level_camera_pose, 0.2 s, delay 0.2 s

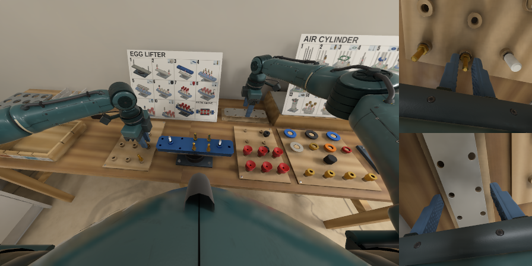R 232 413 518, 0 100 0, -10 0 -100, 72. L -212 418 319, 0 100 0, 9 0 100, 21. Base. Head 0 49. Camera 455, 0 75 66, 100 0 0
R558603380500600500490500400072 L447604330500600500509500600021 B500500500 E500500

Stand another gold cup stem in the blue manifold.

L447604330500600501509499600000
